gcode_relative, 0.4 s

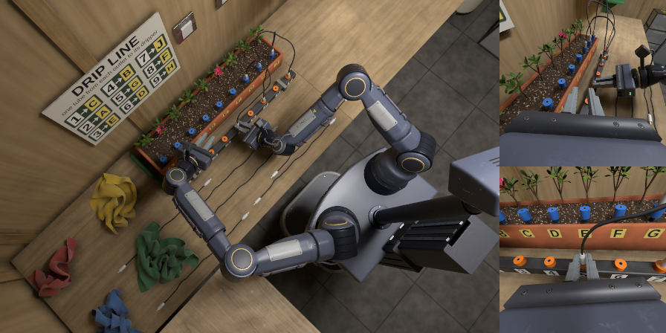R 597 110 62, 86 12 -50, 14 -99 0, 11. L 615 245 179, 26 -83 -50, -95 -30 0, 19. Base. Camera 275 393 1307, 14 -15 -98, -72 -69 0

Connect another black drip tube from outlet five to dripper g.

T1 G91 G1 X0.0 Y0.0 Z0.6 A0.0 B0.3 C0.0 S25.6
